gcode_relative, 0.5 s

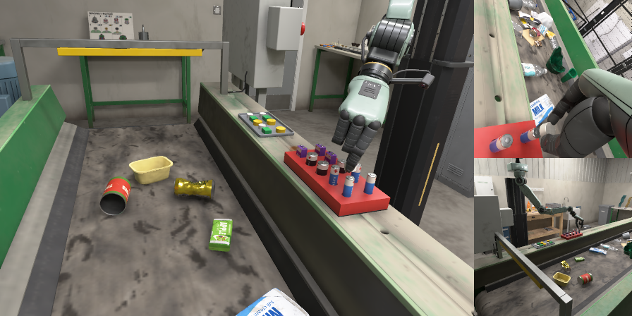R 573 525 308, 14 -7 -99, 68 73 5, 7, tips 18 38 148, 21 75 150, 8 54 76, -13 52 67. Base. Camera 997 1055 590, -29 -86 -41, -95 30 5

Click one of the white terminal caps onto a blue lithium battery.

G91 G1 X-0.9 Y1.5 Z-10.7 A-0.4 B0.2 C0.5 S0.0
M100 (thumb) -0.5 -10.1 2.8
M100 (index) -1.3 8.5 3.0
